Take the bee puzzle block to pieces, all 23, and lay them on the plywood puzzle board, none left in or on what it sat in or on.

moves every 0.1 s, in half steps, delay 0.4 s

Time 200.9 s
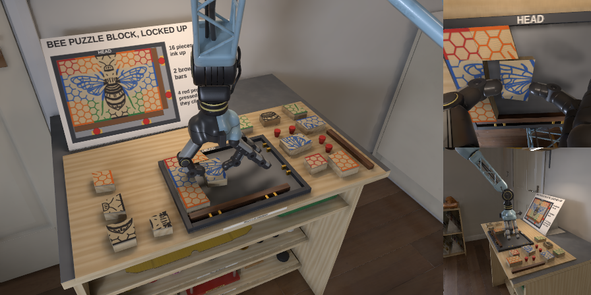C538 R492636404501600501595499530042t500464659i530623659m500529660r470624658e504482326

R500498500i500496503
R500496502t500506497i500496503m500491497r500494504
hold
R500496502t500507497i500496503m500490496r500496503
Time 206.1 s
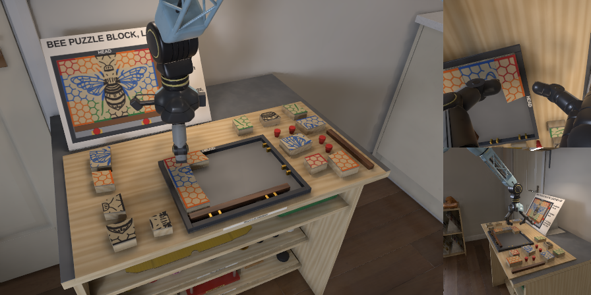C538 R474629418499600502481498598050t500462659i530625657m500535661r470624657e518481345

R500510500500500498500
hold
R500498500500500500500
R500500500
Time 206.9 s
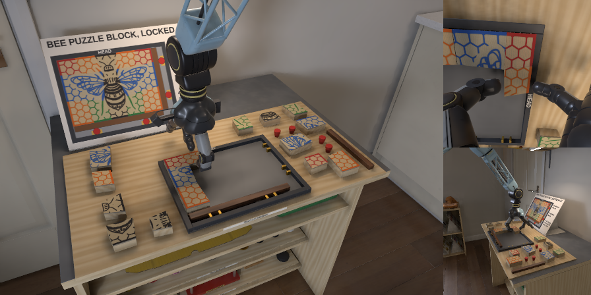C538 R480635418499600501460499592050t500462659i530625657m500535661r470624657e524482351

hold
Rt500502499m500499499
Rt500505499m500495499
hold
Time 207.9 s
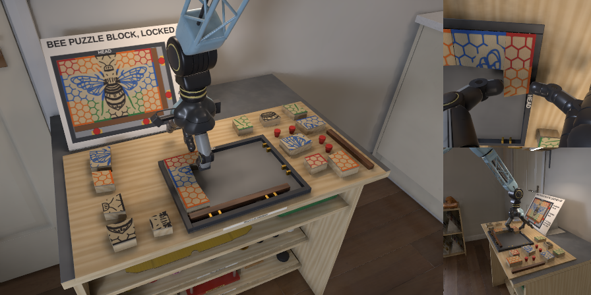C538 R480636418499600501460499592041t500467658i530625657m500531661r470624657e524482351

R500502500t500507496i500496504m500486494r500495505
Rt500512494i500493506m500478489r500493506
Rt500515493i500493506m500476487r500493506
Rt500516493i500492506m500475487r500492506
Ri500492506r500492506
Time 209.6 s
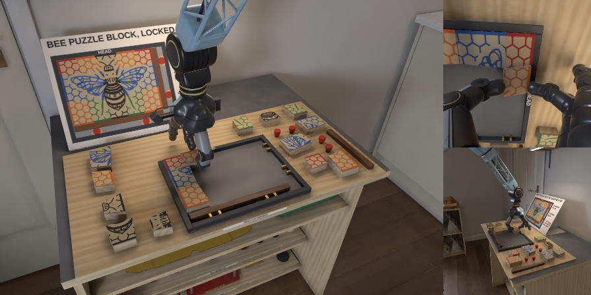C538 R480633418499600501460499592035t500469659i530601674m500527660r470600674e524480350

R436486424502500500500
R428496416i500496501r500499500
R428500416502500500500
R428502418
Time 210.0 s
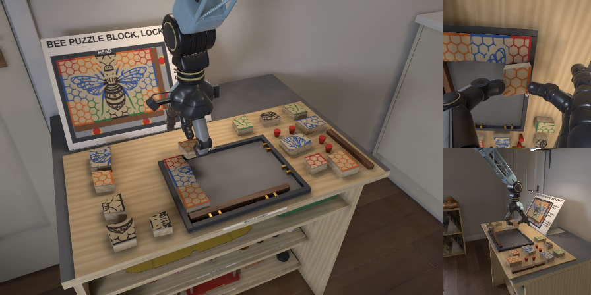C538 R479624416499600501460499592035t500469659i530599675m500527660r470597675e526474346

R436508426502500502500
R450524440
R470542462
R486556484
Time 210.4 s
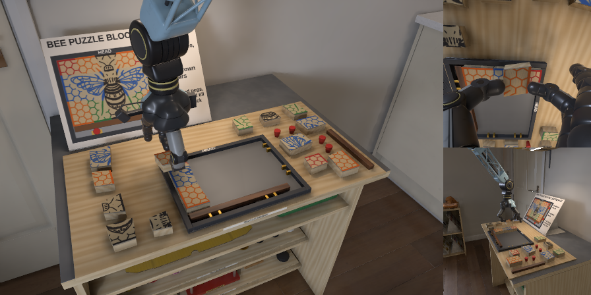C538 R465622400499600502460497592035t500469659i530596675m500527660r470595676e519472336

R494556496
R500544502
R500528500
R500512500
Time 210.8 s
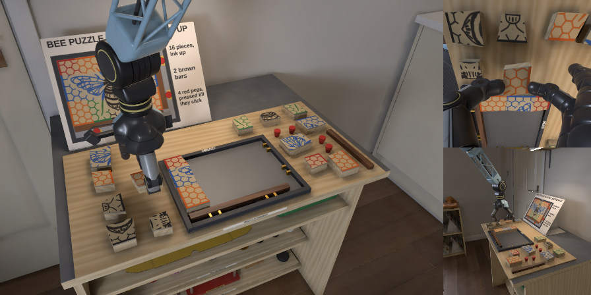C538 R455627388498600503461496592035t500469659i530595676m500527660r470595676e512474329

hold
hold
R498502498t500509496m500485494
Rt500501500m500498500
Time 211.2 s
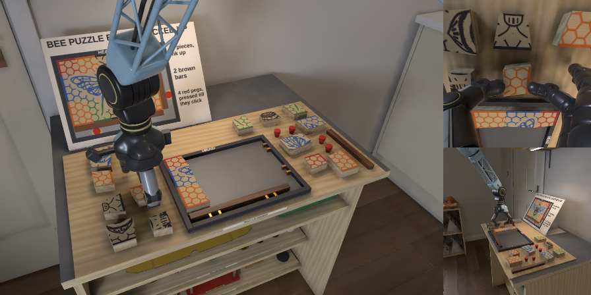C538 R454636387498600503461496592035t500469659i530595676m500527660r470595676e509479331

Rt500499500m500501500
R500498500
R500480500t500498500m500501500
R504462500500506500500t500497500i500505498m500503500r500506498
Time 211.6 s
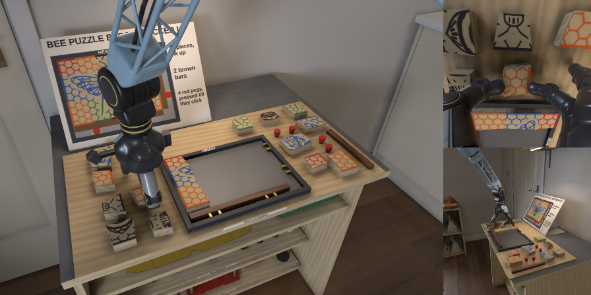C538 R454636387498600503460496592035t500469659i530595676m500527660r470595676e509480332

R518456498500532500500t500495500i500515492m500506500r500517491
R538466496500562500500t500494502i500517491m500508502r500520489
R550480498498582500500i500519488r500516490
R556492498498592500500i500516489r500513490
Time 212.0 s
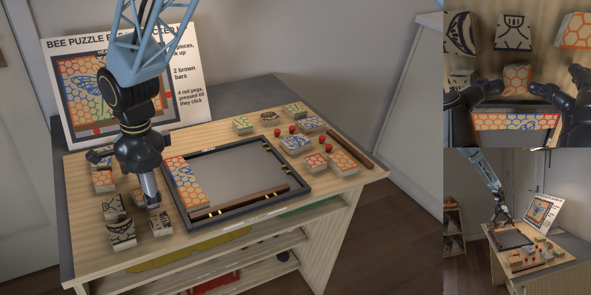C538 R454635387498600503460496592037t500468659i530595676m500528661r470595676e509479331

R558500498498596498500i500511491r500508493
R558504494498596498500i500506495r500507494
R558502494498594500500i500503497
R558500498498592500500r500503498
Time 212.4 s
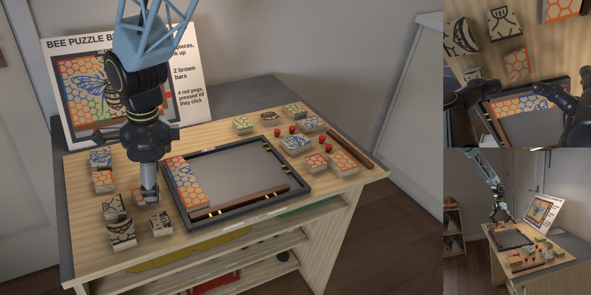C538 R460628386499600503496497600049t500463660i530612667m500535662r470615666e511473325

R550512498498582500500
R540526498500568500500
R526538498500540500500
R510534498
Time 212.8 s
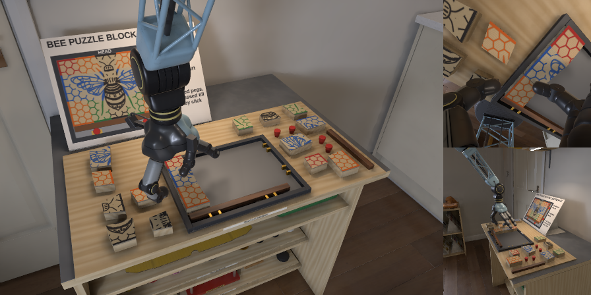C538 R472629386501600502559498581051t500461661i530623658m500536662r470623658e509472320

R502522500r500502498
hold
R500500500500500500500
hold
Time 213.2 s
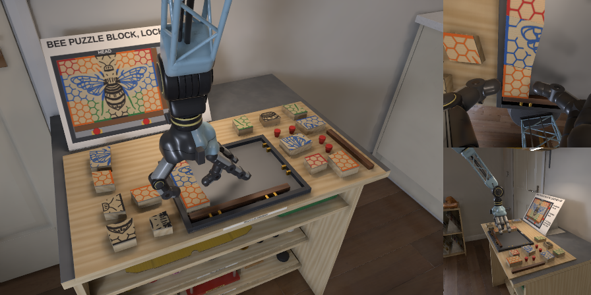C538 R480633385501600501590499544051t500461661i530624657m500536662r470623658e507473318

hold
Rt500504497m500497497r500502498
Rt500505497m500495497
Rt500505498m500496498
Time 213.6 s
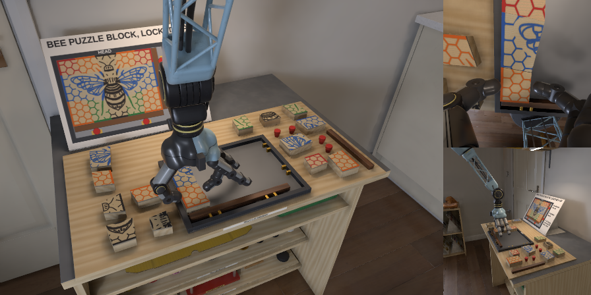C538 R480636385501600501590499544051t500461661i530624657m500536662r470623659e506475319

Rm500496500
Rt500497501m500495500
Rt500497502m500499500
Rt500504499i500497503m500491496r500500499
Rt500511496i500494505m500483492r500497502
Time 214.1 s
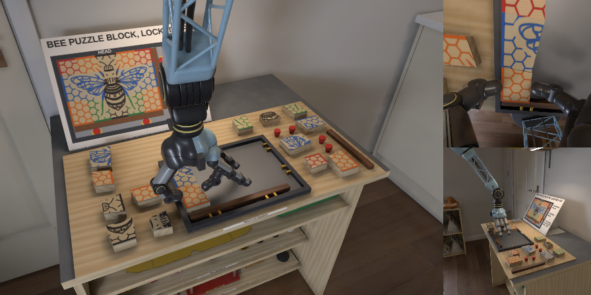C538 R480636385501600501590499544044t500465658i530624657m500532660r470622659e506475319

Rt500515494i500493506m500478489r500494505
Ri500492506r500494505
Rt500516493i500492506m500477489r500495504
Ri500492506r500496503
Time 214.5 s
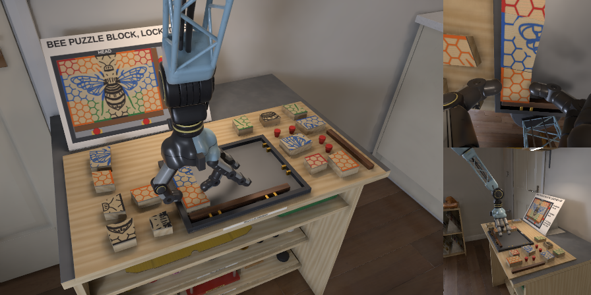C538 R480636385501600501590499544043t500464659i530624657m500529660r470621660e506475319

Rt500516492i500492505r500496503
Ri500492505
Ri500492505r500498501
R500498500i500492505
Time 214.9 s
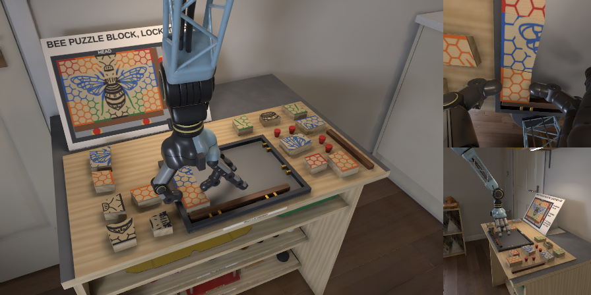C538 R480636385501600501590499544042t500464659i530615665m500529660r470613667e506475319

R500488500i500492504
R500476498r500497502
R500460498i500496502r500495503
R500452502i500497501r500496502
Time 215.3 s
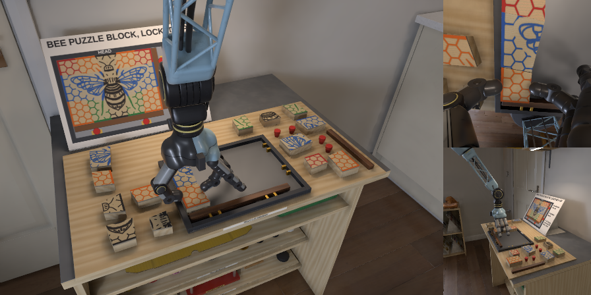C538 R480636385501600501590499544042t500464659i530605671m500530660r470608670e506475319

R502450514
R504454530r500498501
R500468564500500498500r500496502
R494484596
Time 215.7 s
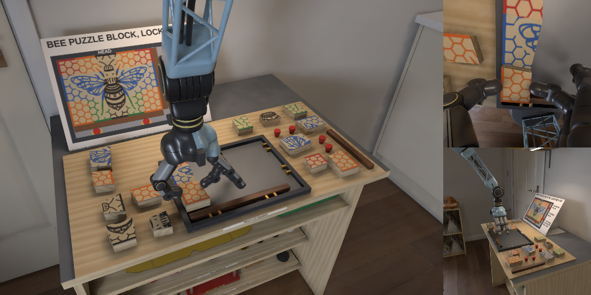C538 R480632385501600501590499544042t500464659i530597675m500530660r470605672e507472318

R494500616500500498500
R496502618r500498501e490556564
R496500616502500500500e492556562
R492498614
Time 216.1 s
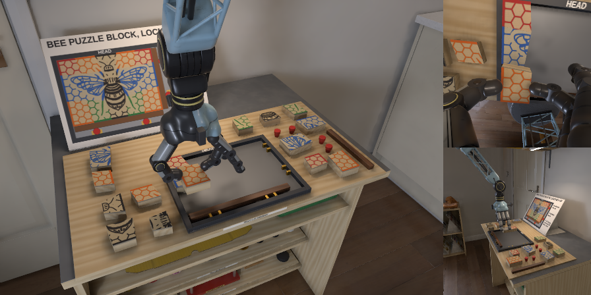C538 R480622391501600501590499544042t500464659i530595676m500530660r470602674e510469317

R494496616502500500500
R496498614502500500500
R496512600
R498532580502500500500
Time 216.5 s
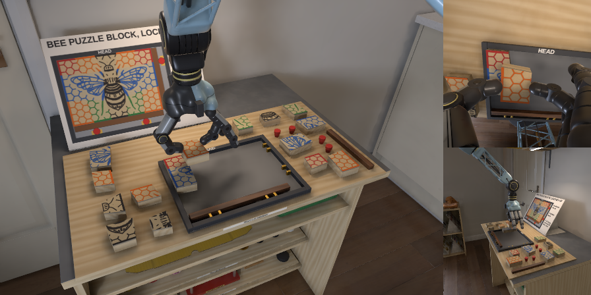C538 R479622414502600501590498544042t500464659i530595676m500530660r470599675e508480330

R500552546
R500562518
R500556502
R500540498
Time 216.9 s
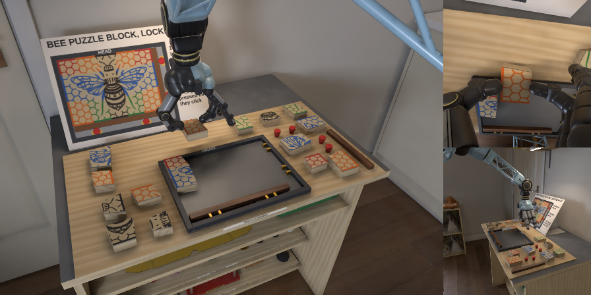C538 R478623437503600501590497544042t500464659i530595676m500530660r470598675e508492343

R500522498
hold
hold
hold
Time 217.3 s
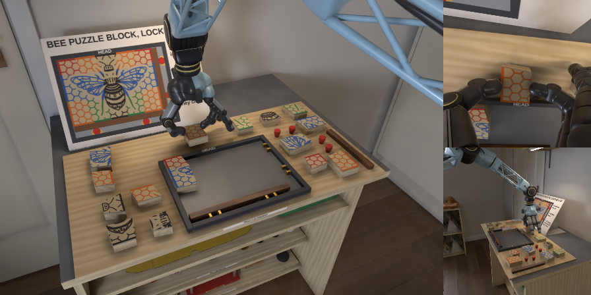C538 R478634443503600501590496544042t500464659i530595676m500530660r470598675e508502350

hold
R498502500t500508497m500487495
Rt500499500m500499500
Rm500501500
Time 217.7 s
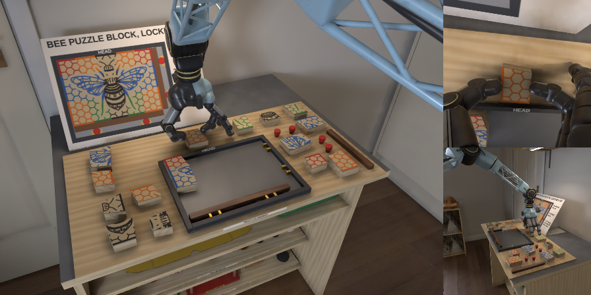C538 R478636443503600502590496544042t500464659i530595676m500530660r470598675e507504350

R500498500t500499501
R500484502t500499502m500502500
R498466498t500499503i500502499m500502500r500502499
R496458476t500497504i500515492m500505503r500514492
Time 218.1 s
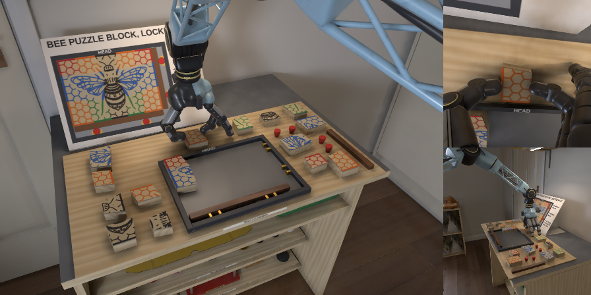C538 R477637443503600502590496544043t500464659i530595676m500530660r470598675e507504350

R494462448500502500500t500498501i500520489m500505502r500519487
R492476420498504500500i500520488r500519487
R494488402498506500500t500501498i500516489r500512491
R494500392498506502500i500510492r500508493
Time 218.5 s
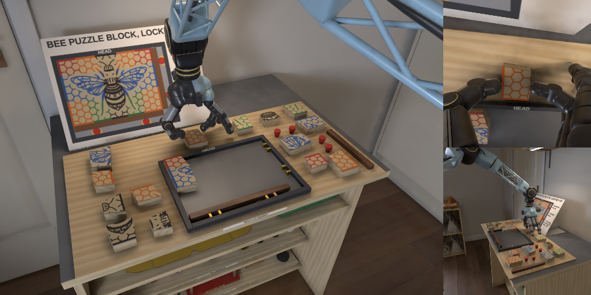C538 R477634443503600502590497544045t500463660i530595676m500531660r470599675e508502350

R492500390500506502500i500506495r500504496
R494502394498506500500t500500499i500503497r500504496
R492508400498506500500i500502498r500503497
R494522418
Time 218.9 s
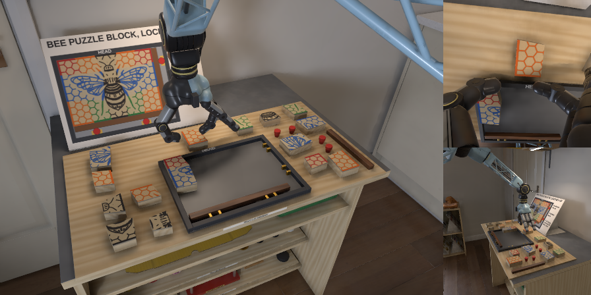C538 R476629429502600501591497542052t500461662i530618663m500536662r470620661e506491340

R496532440498502500500e484500472
R500536468r500503497
R500530490r500503497
R500516500500500500500r500503497
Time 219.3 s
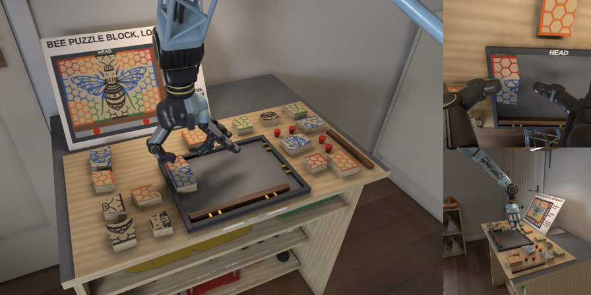C538 R475629407501600501593499538051t500462660i530624658m500536662r470620661e505482327

Rr500504497
Rr500505496
R500500500
Rr500505496
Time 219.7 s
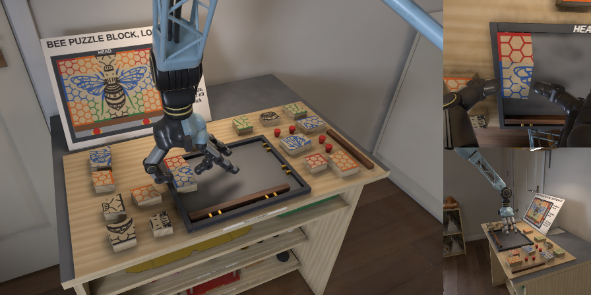C538 R474636399501600501593499537051t500462660i530625657m500536662r470617664e502483324

Rt500504498m500496498r500505496
Rt500505498m500495498
Rm500495498
Rt500498501m500501500
